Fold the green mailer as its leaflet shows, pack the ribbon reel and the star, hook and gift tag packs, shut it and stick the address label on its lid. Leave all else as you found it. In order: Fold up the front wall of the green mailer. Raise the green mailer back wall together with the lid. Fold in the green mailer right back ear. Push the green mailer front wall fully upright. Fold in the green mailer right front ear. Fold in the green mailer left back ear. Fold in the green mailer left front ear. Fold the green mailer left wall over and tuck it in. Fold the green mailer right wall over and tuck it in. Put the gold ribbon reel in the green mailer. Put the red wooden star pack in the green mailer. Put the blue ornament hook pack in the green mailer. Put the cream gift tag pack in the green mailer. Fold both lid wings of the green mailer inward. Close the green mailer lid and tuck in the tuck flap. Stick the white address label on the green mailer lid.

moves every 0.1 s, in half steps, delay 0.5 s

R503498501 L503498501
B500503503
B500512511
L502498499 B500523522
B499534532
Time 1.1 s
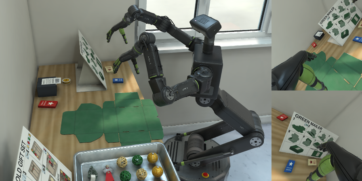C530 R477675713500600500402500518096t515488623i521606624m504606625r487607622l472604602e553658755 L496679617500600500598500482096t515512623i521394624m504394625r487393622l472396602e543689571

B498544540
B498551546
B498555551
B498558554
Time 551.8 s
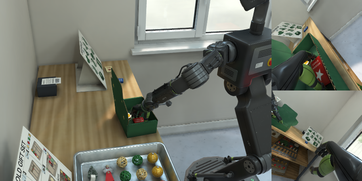C530 R635694707443582500418443499046t515516625i521577625m504577625r487578622l473580609e752686690 L516737582484599495531500405096t515514623i521395624m504394625r487393621l472396603e567635525

hold
hold
hold
L501482502
L502462504
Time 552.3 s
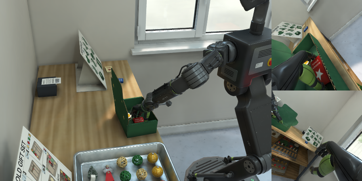C530 R635694707443582500418443499046t515516625i521577625m504577625r487578622l473580609e752686690 L516737582484599494531500405096t515512623i521394624m504394625r487393621l472396602e567635525

L502440504499500503500
L501426502
L502420499
L503420501
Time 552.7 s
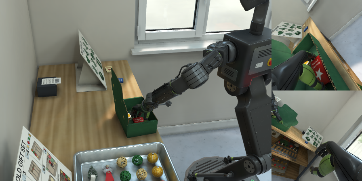C530 R635694707443582500418443499046t515516625i521577625m504577625r487578622l473580609e752686690 L516737582484599495531500405096t515512623i521394624m504394625r487393621l472396602e567636525

L506418504e535454498
L509418504
L511420504
L513424503e541466497
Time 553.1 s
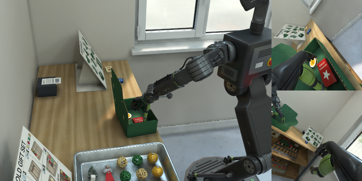C530 R635694707443582500418443499046t515516625i521577625m504577625r487578622l473580609e752686690 L516723582483598494531500405096t515512623i521394624m504394625r487393621l472396602e570627525

L513438503
L513456503
L508476503
hold
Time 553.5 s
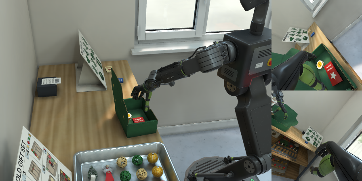C530 R635694707443582500418443499046t515516625i521577625m504577625r487578622l473580609e752686690 L517706582483598494531500405096t515512623i521394624m504394625r487393621l472396602e578617524

hold
hold
hold
hold
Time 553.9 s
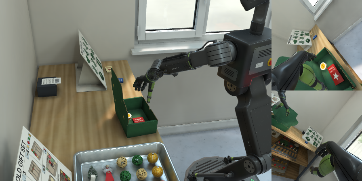C530 R635694707443582500418443499046t515516625i521577625m504577625r487578622l473580609e752686690 L520695582483598494531500405096t515512623i521394624m504394625r487393621l472396602e586611523

B501500504
B503499511
B505499520
B507498528
B510498535
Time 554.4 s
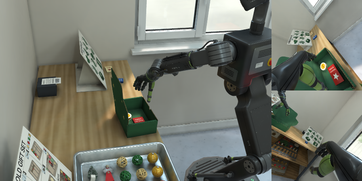C530 R635694707443582500418443499046t515516625i521577625m504577625r487578622l473580609e752686690 L520694582483598494531500405096t515512623i521394624m504394625r487393621l472396602e587611523

L499498503 B512498542
B513498549
B515497556
B517497562
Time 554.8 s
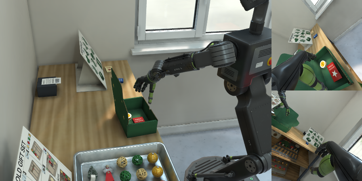C530 R631694708443582497418443496046t515516625i521577625m504577625r487578622l473580609e749686694 L521694578483598494535500406096t515512623i521394624m504394625r487393621l472396602e589611522

B518496567
B519496571
B520496576
B521497579
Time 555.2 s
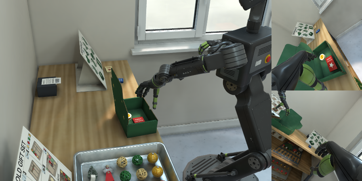C530 R616694708444582490419443485046t515516625i521577625m504577625r487578622l473580609e737686709 L525694565485598491547500412096t515512623i521394624m504394625r487393621l472396602e599611519

B522497580
B522496582
B522496583
B522497582
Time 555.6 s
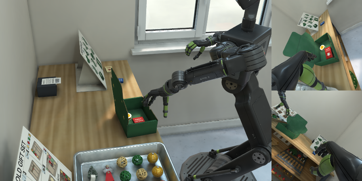C530 R595694705447582478424443469046t515516625i521577625m504577625r487578622l473580609e713686730 L535694546487598488564500423096t515512623i521394624m504394625r487393621l472396602e616611516

B522497582
B522496580
B521496577
B520496574
